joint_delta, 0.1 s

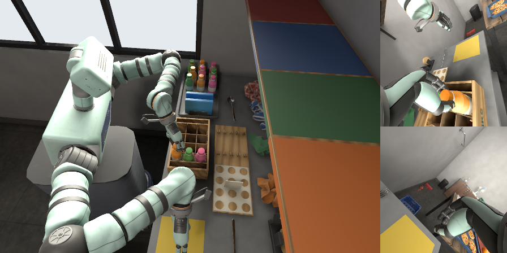R joints 151 94 -137 120 -150 136 -91, 441 -444 941, -2 -13 -99, -14 -98 13, 11, tips 13 27 105, 18 51 105, 3 52 105. L joints 111 38 -69 118 94 -83 80, 427 -90 933, 2 1 -100, -60 80 0, 21, tips 13 -22 104, 18 -55 105, 3 -56 105. Torso joints 127. Base. Camera 449 -569 1645, 5 63 -77, 100 -6 1

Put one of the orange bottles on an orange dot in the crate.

R500500500500500500500499t500500500i500500499 L483495488509468504508485t501482494i499513496m501506498 B500500500
